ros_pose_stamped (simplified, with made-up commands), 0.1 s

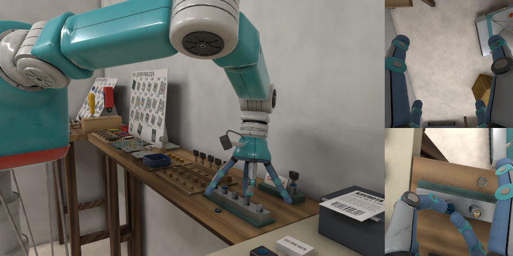R 316 -543 33, -28 -7 -96, 76 59 -26, 11, tips 0 -12 111, 80 0 120, 0 12 111, -86 0 117. L 269 502 236, 0 0 -100, 42 -91 0, 126, tips 0 73 123, 73 0 123, 0 -73 123, -73 0 123. Base. Camera -240 -864 294, 75 64 -18, 65 -76 0
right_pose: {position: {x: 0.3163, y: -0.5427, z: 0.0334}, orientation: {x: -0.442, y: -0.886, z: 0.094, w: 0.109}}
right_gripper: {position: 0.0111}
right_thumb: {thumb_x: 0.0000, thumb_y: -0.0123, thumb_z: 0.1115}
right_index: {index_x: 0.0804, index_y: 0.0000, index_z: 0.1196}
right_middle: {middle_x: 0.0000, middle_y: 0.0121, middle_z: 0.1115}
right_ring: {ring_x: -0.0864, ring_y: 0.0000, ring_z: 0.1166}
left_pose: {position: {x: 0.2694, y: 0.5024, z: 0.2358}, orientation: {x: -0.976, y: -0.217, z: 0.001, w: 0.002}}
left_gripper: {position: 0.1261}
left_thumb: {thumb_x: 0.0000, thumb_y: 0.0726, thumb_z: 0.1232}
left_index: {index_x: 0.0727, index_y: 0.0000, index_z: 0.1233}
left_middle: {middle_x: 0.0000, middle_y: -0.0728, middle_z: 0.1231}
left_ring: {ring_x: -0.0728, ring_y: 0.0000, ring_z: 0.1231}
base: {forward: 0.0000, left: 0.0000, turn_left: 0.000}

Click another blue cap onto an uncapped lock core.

right_pose: {position: {x: 0.3140, y: -0.5437, z: 0.0327}, orientation: {x: -0.442, y: -0.888, z: 0.078, w: 0.102}}
right_gripper: {position: 0.0000}
right_thumb: {thumb_x: 0.0000, thumb_y: -0.0090, thumb_z: 0.1089}
right_index: {index_x: 0.0805, index_y: 0.0000, index_z: 0.1195}
right_middle: {middle_x: 0.0000, middle_y: 0.0063, middle_z: 0.1082}
right_ring: {ring_x: -0.0873, ring_y: 0.0000, ring_z: 0.1162}
left_pose: {position: {x: 0.2693, y: 0.5024, z: 0.2358}, orientation: {x: -0.976, y: -0.217, z: 0.001, w: 0.002}}
left_thumb: {thumb_x: 0.0000, thumb_y: 0.0727, thumb_z: 0.1231}
left_index: {index_x: 0.0724, index_y: 0.0000, index_z: 0.1227}
